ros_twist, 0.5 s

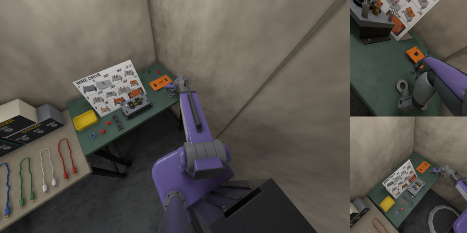R 652 -145 40, 1 1 -100, 92 40 1, 25, tips 16 17 107, 17 79 105, 6 36 86, -8 32 78, -18 32 70. Base. Camera 15 139 826, 45 -23 -86, -46 -89 0

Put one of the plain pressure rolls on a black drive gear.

twist: {linear: {x: -0.001, y: -0.006, z: -0.027}, angular: {x: 0.00, y: 0.01, z: 0.00}}
gripper: {position: 0.025}
thumb: {thumb_x: 0.000, thumb_y: 0.000, thumb_z: 0.000}
index: {index_x: 0.000, index_y: 0.000, index_z: 0.000}
middle: {middle_x: 0.000, middle_y: 0.000, middle_z: 0.000}
ring: {ring_x: 0.000, ring_y: 0.000, ring_z: 0.000}
little: {little_x: 0.000, little_y: 0.000, little_z: 0.000}
cmd_vel: {linear: {x: 0.000, y: 0.000}, angular: {z: 0.000}}
